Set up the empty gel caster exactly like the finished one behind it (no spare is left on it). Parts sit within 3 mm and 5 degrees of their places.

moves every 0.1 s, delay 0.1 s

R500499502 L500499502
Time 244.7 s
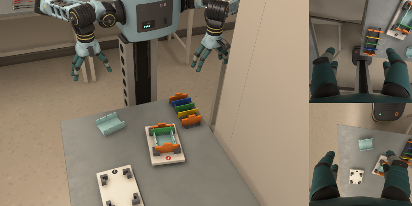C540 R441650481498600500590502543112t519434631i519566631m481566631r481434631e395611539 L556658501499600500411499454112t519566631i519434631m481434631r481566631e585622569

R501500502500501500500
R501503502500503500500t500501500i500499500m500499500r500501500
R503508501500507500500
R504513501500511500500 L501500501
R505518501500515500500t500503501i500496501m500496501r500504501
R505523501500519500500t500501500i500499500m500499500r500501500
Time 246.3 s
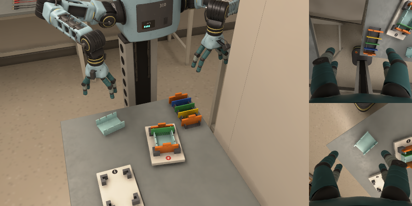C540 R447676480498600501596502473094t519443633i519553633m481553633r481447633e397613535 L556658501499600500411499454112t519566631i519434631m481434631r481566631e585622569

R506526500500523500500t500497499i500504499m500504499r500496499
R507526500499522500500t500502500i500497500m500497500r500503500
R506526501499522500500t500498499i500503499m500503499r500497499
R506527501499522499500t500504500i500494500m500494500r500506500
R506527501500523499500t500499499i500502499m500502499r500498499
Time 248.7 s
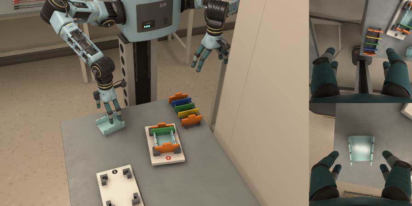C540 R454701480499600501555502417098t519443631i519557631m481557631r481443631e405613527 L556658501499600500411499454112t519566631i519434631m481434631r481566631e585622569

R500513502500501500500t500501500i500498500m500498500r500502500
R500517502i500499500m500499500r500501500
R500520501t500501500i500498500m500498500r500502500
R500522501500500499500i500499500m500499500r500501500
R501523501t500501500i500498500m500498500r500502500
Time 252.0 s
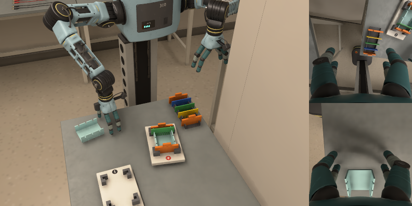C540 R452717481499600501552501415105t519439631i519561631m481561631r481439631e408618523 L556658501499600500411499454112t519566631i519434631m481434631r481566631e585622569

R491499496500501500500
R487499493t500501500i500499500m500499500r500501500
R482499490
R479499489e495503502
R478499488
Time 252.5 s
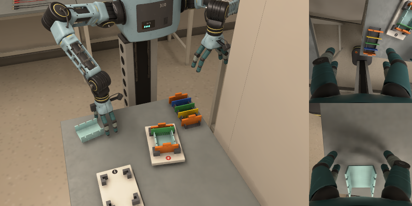C540 R447717478500600502551501414104t519440631i519560631m481560631r481440631e405619524 L556658501499600500411499454112t519566631i519434631m481434631r481566631e585622569

R477499487i500499500m500499500r500501500
R477499487i500501500m500501500r500499500
R477499487i500501500m500501500r500499500
R479499489
R482499490
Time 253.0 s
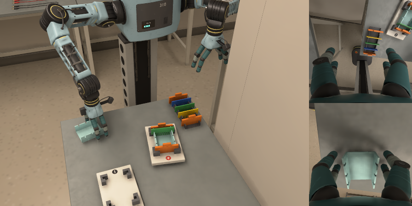C540 R438717473500600502551501414105t519440631i519561631m481561631r481439631e402621525 L556658501499600500411499454112t519566631i519434631m481434631r481566631e585622569

R486499493
R491499495
R495499498
hold
R499499501
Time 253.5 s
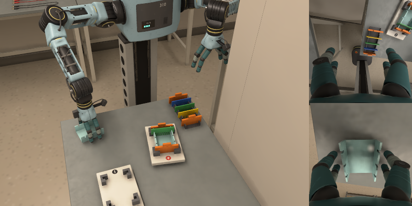C540 R433717470500600501551501414105t519440631i519561631m481561631r481439631e402623526 L556658501499600500411499454112t519566631i519434631m481434631r481566631e585622569

hold
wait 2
Rt500511500i500489500m500489500r500511500
hold
Rt500511500i500489500m500489500r500511500
Rt500511500i500490500m500490500r500510500
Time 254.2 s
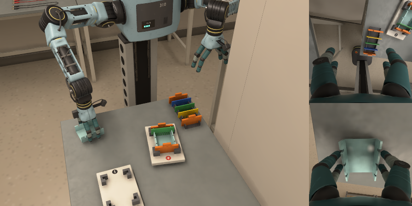C540 R433717470499600501551501414084t519450631i519551631m481551631r481449631e401623526 L556658501499600500411499454112t519566631i519434631m481434631r481566631e585622569

Rt500501500i500499500m500499500r500501500
Rt500504500i500493500m500493500r500507500
Rt500509500i500485500m500485500r500515500
Rt500515499i500477498m500477498r500523498
hold
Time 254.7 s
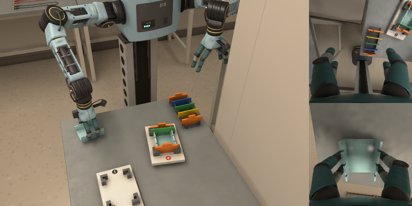C540 R433717470499600501551501414071t519457631i519544632m481544632r481457632e401623526 L556658501499600500411499454112t519566631i519434631m481434631r481566631e585622569

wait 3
R500496502
R500493502
R500487502
R500480502
R501472502
R501466502
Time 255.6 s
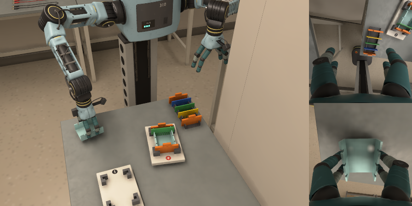C540 R433712470499600501551501414070t519457631i519544631m481544631r481457631e400621528 L556658501499600500411499454112t519566631i519434631m481434631r481566631e585622569

R501462502
R500460502
R500459502
R500460501e500488507
R500465501
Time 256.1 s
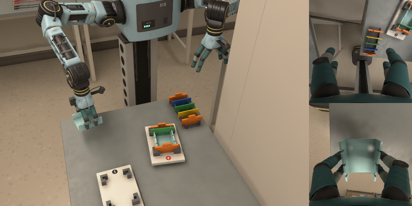C540 R433697470500600501551501414070t519457631i519544631m481544631r481457631e396618533 L556658501499600500411499454112t519566631i519434631m481434631r481566631e585622569

R501470501
R500478501
R500485502
R500491502
hold
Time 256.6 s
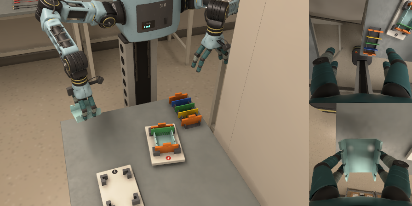C540 R433687470500600501551501414070t519457631i519544631m481544631r481457631e396615534 L556658501499600500411499454112t519566631i519434631m481434631r481566631e585622569

hold
hold
hold
B499499502
B498496507
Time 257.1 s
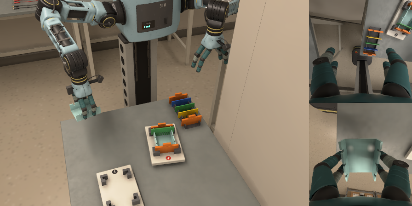C540 R433687470499600501551501414070t519457631i519544631m481544631r481457631e396615534 L556658501499600500411499453112t519566631i519434631m481434631r481566631e585622569

B495492514
B492487522
B490483530
B488479538
B486475544
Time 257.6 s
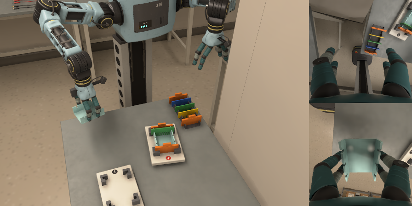C540 R438687465499600501559501419070t519457631i519544631m481544631r481457631e396615526 L558658508499600500416499445112t519566631i519434631m481434631r481566631e580622579

R500499501 B483471550
B482468556
B480464562
B479461567
B478459571
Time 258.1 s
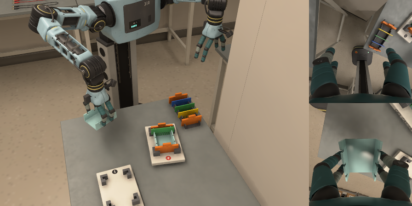C540 R452687457499600501576501435070t519457631i519544631m481544631r481457631e397615507 L560658526499600500431499428112t519566631i519434631m481434631r481566631e565622600

B477457574
B476455577
B476454580
B475453582
B475453582
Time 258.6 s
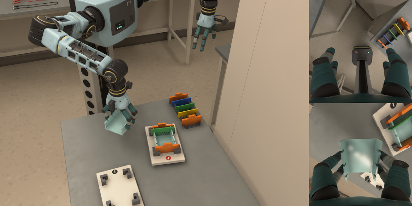C540 R473687452499600501592501460070t519457631i519544631m481544631r481457631e406615483 L555658549499600499455499411112t519566631i519434631m481434631r481566631e539622621

B475453582
B475453581
B475454579
B476455577
B477457575
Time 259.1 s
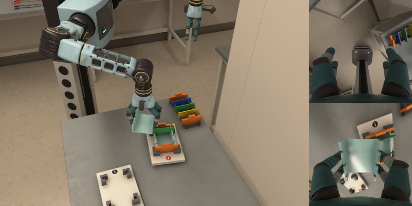C540 R495687453499600500599501490070t519457631i519544631m481543631r481457631e422615462 L544658571499600499485499401112t519566631i519434631m481434631r481566631e506622634

B478459571
B479462566
B481464562
B482468556
B484471550
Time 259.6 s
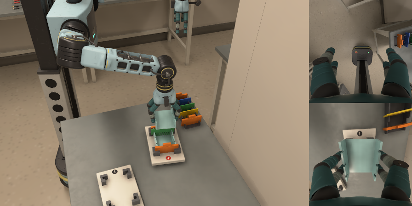C540 R513687459499600500599501515070t519457631i519544631m481543631r481457631e439615450 L530658585500600499509499400112t519566631i519434631m481434631r481566631e478622637

B486475544
B488479537
B490483530
B492488522
B495492515
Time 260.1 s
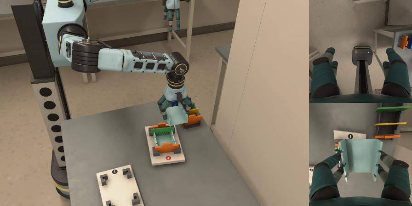C540 R521687464499600500596501528070t519457631i519544631m481543631r481457631e450615445 L522658591500600499523499403112t519566631i519434631m481434631r481566631e463622636

B498496507
hold
hold
hold
hold
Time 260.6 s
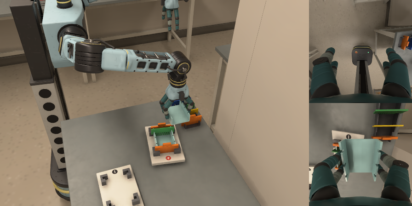C540 R522687464499600500596501529070t519457631i519544631m481543631r481457631e451615445 L521658592500600499524499403112t519566631i519434631m481434631r481566631e462622636

R496499498
R494499495
R490499489
R485498482
R479499474
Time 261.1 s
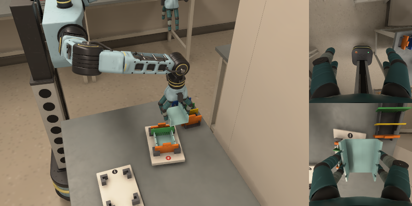C540 R520687462499600500596501529070t519457631i519544631m481543631r481457631e449616443 L521658592500600499524499403112t519566631i519434631m481434631r481566631e462622636

R474500468e473506488
R470500462
R466500458
R464500455499499501500
R463500453
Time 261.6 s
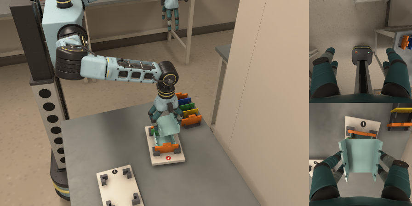C540 R510687447499600500596501529070t519457631i519544631m481543631r481457631e437617439 L521658592500600499524499403112t519566631i519434631m481434631r481566631e462622636

R463501452
R464501453
R464501453
R464501454
R464501454
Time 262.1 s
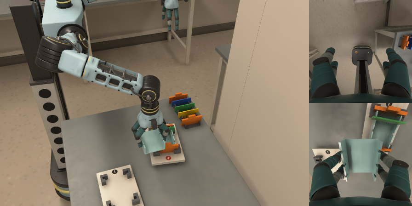C540 R494688426499600500595501530070t519457631i519544631m481543631r481457631e424609440 L521658592500600499524499403112t519566631i519434631m481434631r481566631e462622636

R464502455
R464503455
R464505455
R464508455e492504499
R465511456500499500500
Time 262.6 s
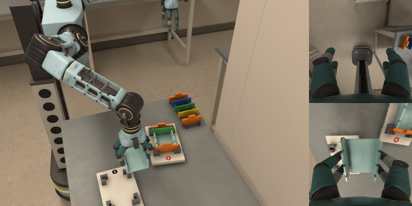C540 R480690407499600500595501530070t519457631i519544631m481543631r481457631e417609440 L521658592500600499524499403112t519566631i519434631m481434631r481566631e462622636

R468516460
R472520466
R480524476
R487524486
R494520494
